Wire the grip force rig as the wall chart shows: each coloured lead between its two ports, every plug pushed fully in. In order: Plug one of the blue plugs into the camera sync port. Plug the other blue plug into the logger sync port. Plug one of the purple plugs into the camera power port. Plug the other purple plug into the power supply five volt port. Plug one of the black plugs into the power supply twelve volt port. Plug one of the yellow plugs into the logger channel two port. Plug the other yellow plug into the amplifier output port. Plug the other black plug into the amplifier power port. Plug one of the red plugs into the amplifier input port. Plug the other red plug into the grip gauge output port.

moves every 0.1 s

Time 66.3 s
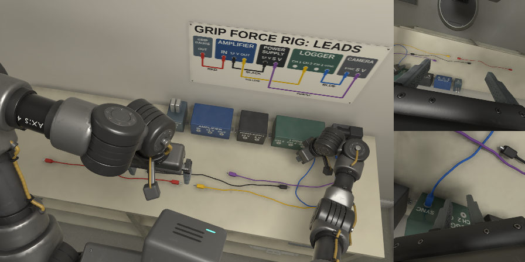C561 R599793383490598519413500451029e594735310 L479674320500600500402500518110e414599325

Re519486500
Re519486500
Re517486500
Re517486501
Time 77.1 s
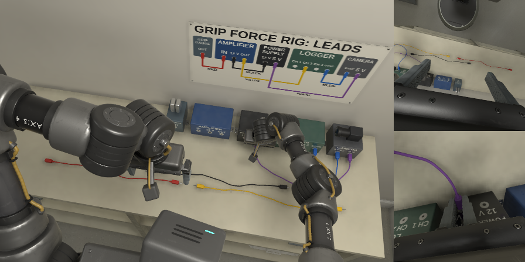C561 R558799399504597525402500518013e580718328 L479674320500600500402500518110e414599325

hold
R501500505
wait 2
R501500506
R502500508
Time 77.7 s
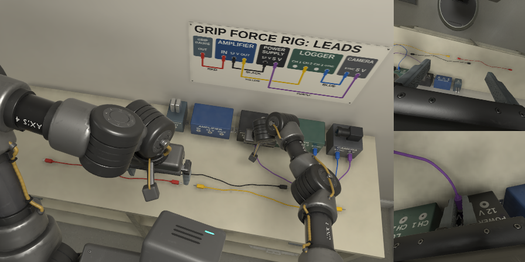C561 R558799400504597525402500518013e579718328 L479674320500600500402500518110e414599325

R502500509
R502500509
R501500509
R502500510
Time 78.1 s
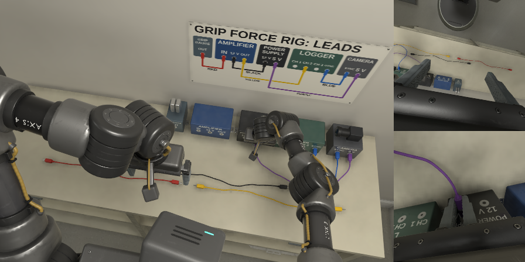C561 R558799401504597524402500518013e578717329 L479674319500600500402500518110e414599325

hold
hold
R502500510
hold
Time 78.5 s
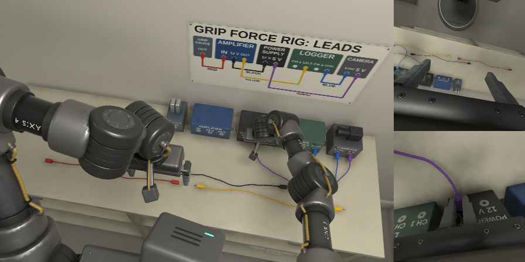C561 R558799401504597524402500518013e577717329 L479674319500600500402500518110e414599325

hold
R502500508
R501500506
R501500504
R500500502
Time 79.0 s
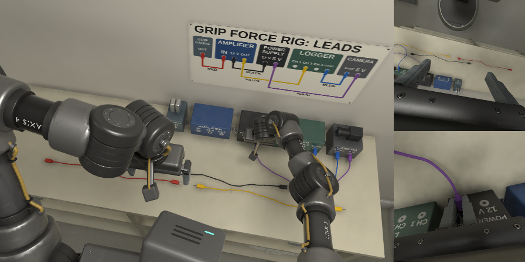C561 R558799401504597525402500518013e578717329 L479674320500600500402500518110e414599325

R500500500
R499500498
R499500497
hold
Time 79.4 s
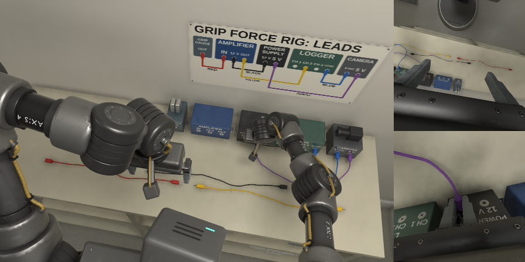C561 R558799401505596526402500518013e580718328 L479675321500600500402500518110e414599325

hold
hold
R499500497499500500516
hold
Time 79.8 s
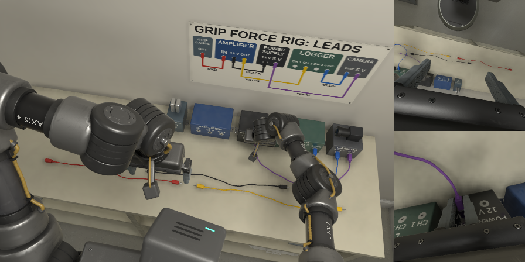C561 R558799400505596526402500518024e580718328 L479674321500600500402500518110e414599325

hold
R500499500
R500497500
R500492500
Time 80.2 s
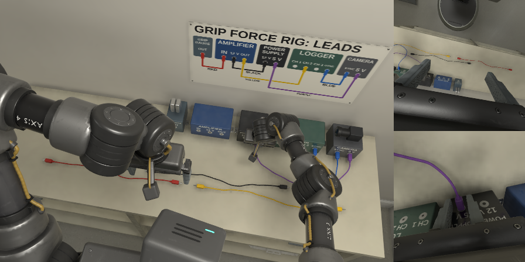C561 R558799400505597526402500518029e580718328 L479674320500600500402500518110e414599325

R500488499
R500486499
R500488499e505493502
hold
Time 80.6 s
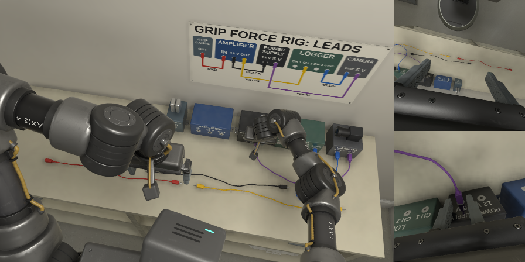C561 R558794400505597526402500518029e582716328 L479674320500600500402500518110e414599325

hold
hold
hold
R502499497500503500500
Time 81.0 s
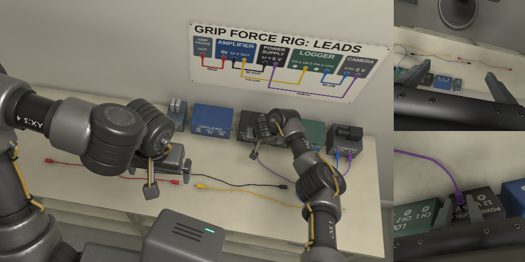C561 R558794400505597526402500518029e582716328 L479674320500600500402500518110e414599325

R504499495499508500500
R506498492498512500500
R507498491497515501500
R508498491497516501500
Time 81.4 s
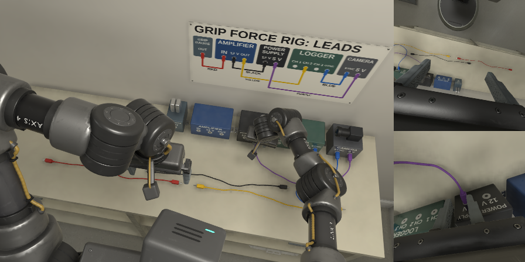C561 R560793397508597522406500534029e582716328 L479674320500600500402500518110e414599325

R509499491498517501503
R508499492498517501500
R508500492499517500500
R508500493499517500496
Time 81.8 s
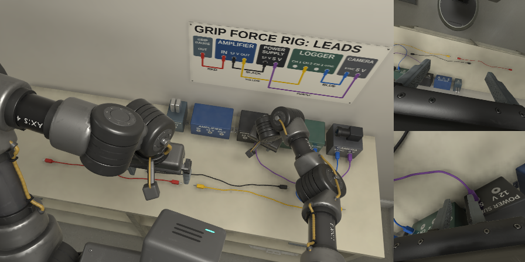C561 R563793394512598518416500554032e582717328 L479674320500600500402500518110e414599325

R508500494500517500500
R508500495500518500500
R507501496500518500500
R507501496500518500500
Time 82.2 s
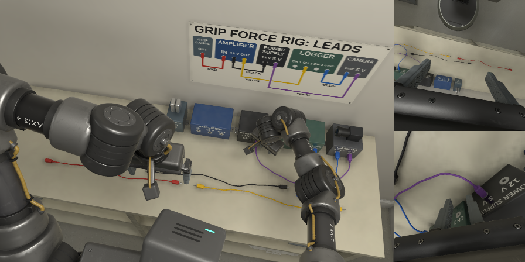C561 R566793392515598515431500572028e582718327 L479674320500600500402500518110e414599325

R507501496500519500500
R507501497500519500500
R507501497500519500503
R508501497500518500500
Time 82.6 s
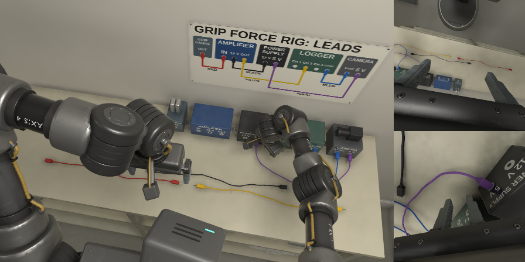C561 R569793391518598511451500587029e580718328 L479674320500600500402500518110e414599325

R508501497500518500500
R508502497500517500496
R507501496500516500500
R508502495500516500500
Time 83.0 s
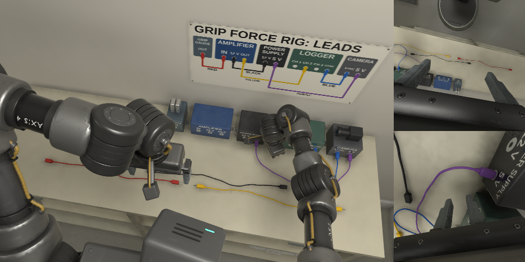C561 R572794389520598506471500596027e579717329 L479674320500600500402500518110e414599325

R508502495500515500500
R505502497500510500500e497508497
Re496514494
Re495518492
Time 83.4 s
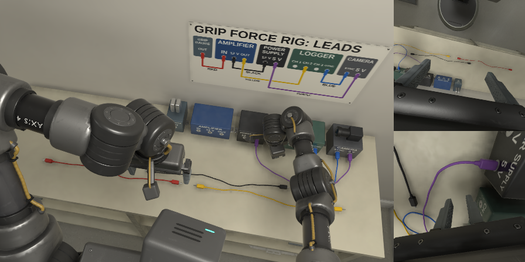C561 R573794388520598504483500598027e578719328 L479674320500600500402500518110e414599325

Re495518491
Re494519490
Re493520489
Re491521488
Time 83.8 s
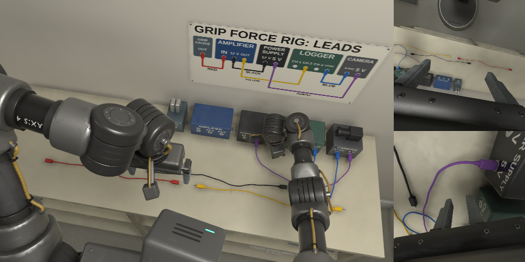C561 R573794388520598504483500598027e576726324 L479674320500600500402500518110e414599325

Re491522487
Re490522486
Re490521486
Re490519486
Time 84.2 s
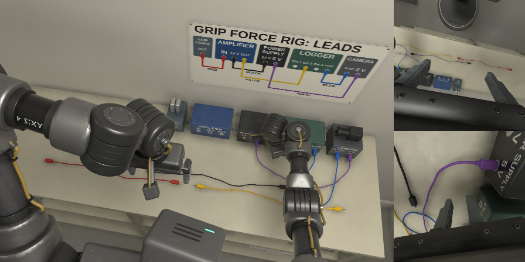C561 R573794388520598504483500598027e573734319 L479674320500600500402500518110e414599325

Re491518487
R500500500e492517487
Re493515488
Re494513488
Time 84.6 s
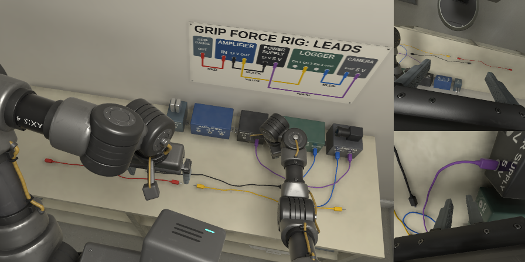C561 R574794388520598504483500598027e570740315 L479674320500600500402500518110e414600325

Re495511489
R501500498500502499500
R504501497500506499500
R508503493500510499500
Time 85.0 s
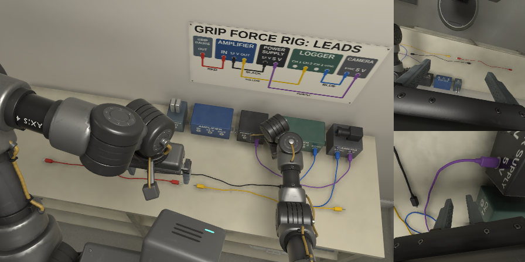C561 R574795388521598502487500599027e569743312 L479674320500600500402500518110e414599325

R509505488500511500500
R509505480500511499500
R509505472500511499500
R508506463500510498503
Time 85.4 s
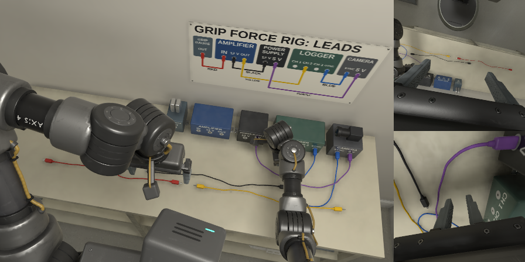C561 R578797380522598499502500600027e569748306 L479674320500600500402500518110e414599325

R507507458500509498500
R506508456500508497500
R506507460500507497500
R505506466499505498496
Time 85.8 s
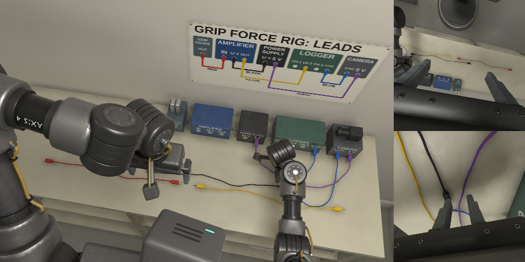C561 R580799364525597498512499599030e568758292 L479674320500600500402500518110e414599325

R504504474499504499500
R502503483
R501502491
hold
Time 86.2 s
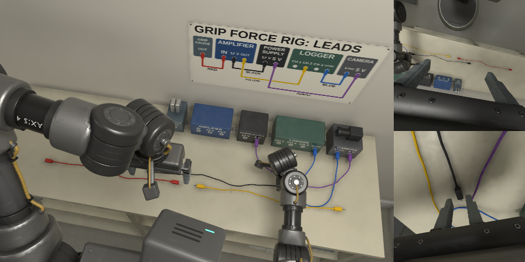C561 R581800358525597496514500599026e568761286 L479674320500600500402500518110e414599325

R500500500
hold
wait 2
R500502500500500499503
R500506500
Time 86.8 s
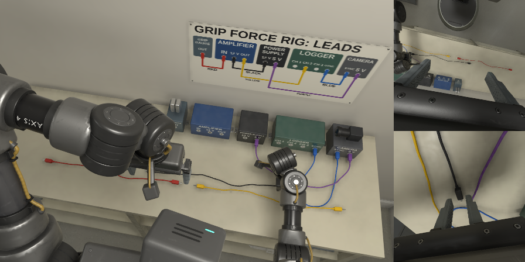C561 R581801358526597496514500599026e568761286 L479674320500600500402500518110e414599325

R500510500
R500512500500500500494
R501511500
R501510500
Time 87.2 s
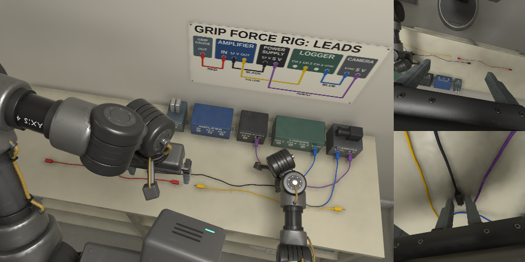C561 R581805358526596496514500599023e570761285 L479674320500600500402500518110e414599325

R500508500
R499506500
hold
hold
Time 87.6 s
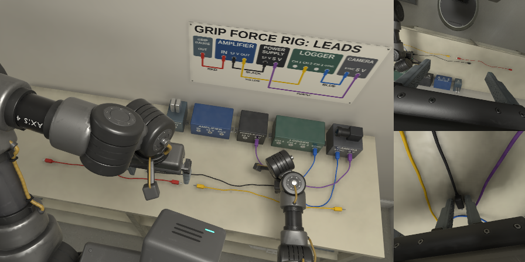C561 R581807358526596496514500599023e570761285 L479674320500600500402500518110e414599325

hold
R500500500500500500493
hold
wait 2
R500500500500500500494
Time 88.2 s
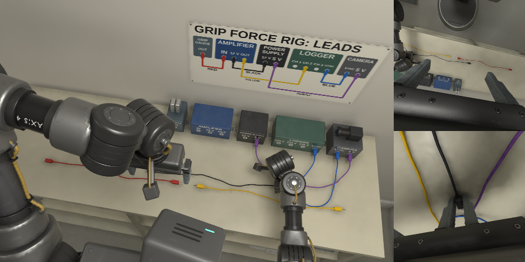C561 R581807358526596496514500599016e570761285 L479674320500600500402500518110e414599325

hold
R500500499500500500495
hold
R500500500500500500495
R500500500500500500504
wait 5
R500490502500498500500
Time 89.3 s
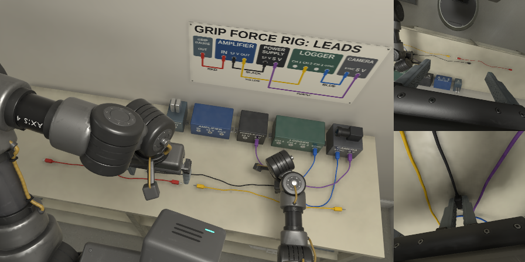C561 R581807358526596496514500599013e570761285 L479674320500600500402500518110e414599325

R499481504500495500500
R497476508500492500500
R495479510500489500500
R494483513500487500500
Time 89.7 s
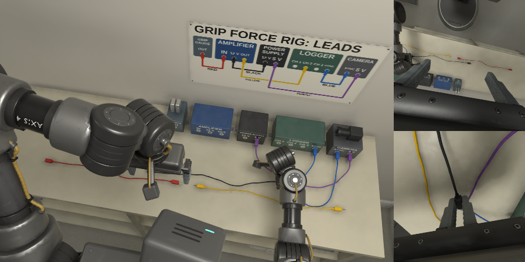C561 R580799361526596499503500600013e568760287 L479674320500600500402500518110e414599325

R492487514500485500500
R490490515500484500500
R489491516500483500500
R488491517500483500500
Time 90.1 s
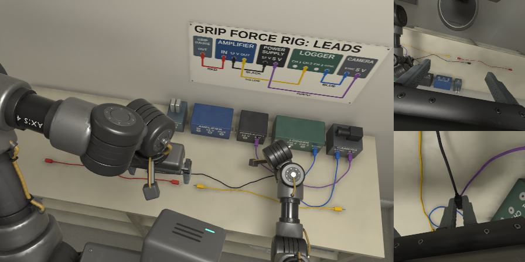C561 R576795367526596505482500598013e566759291 L479674320500600500402500518110e414599325

R487493517500482500500
R486494517500482500500
R485496517500482500500
R485497516500483501500
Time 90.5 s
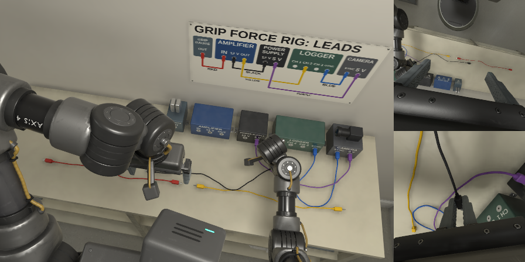C561 R571793373524596511459500591013e564757295 L479674320500600500402500518110e414599325

R485498515500483501500
R485499513500483500500
R484500512500483500500
R483500512501483500500
